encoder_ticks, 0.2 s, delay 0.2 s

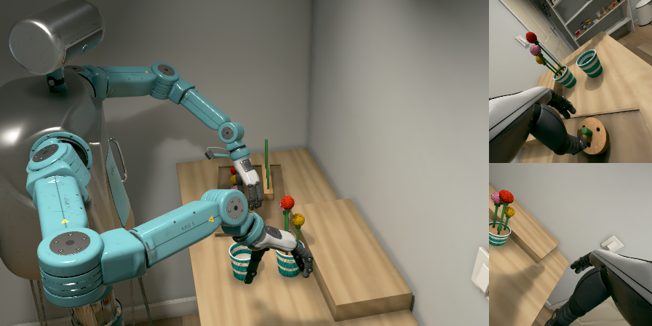R joints 112 87 -113 119 66 -55 40, 436 -402 1123, 0 0 -100, 100 0 0, 96, tips 15 -12 123, 21 106 124, 4 106 125. L joints 79 36 -108 79 110 -30 -41, 499 137 937, 0 0 -100, -37 93 0, 47, tips 15 -16 125, 24 -78 126, 7 -78 125. Torso joints 437. Base. Camera 213 -1170 1849, 18 85 -50, 97 -22 -3
3319,3036,757,3402,2798,1419,2503,96,15,-12,123,21,106,124,4,106,125,2944,2462,814,2950,3296,1711,1582,47,15,-16,125,24,-78,126,7,-78,125,437,0,0,2048

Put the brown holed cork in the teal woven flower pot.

3319,3035,757,3402,2797,1419,2504,96,15,-12,123,21,106,124,4,106,125,2917,2458,824,2931,3298,1717,1559,38,15,-22,125,24,-72,126,7,-74,126,437,0,0,2048
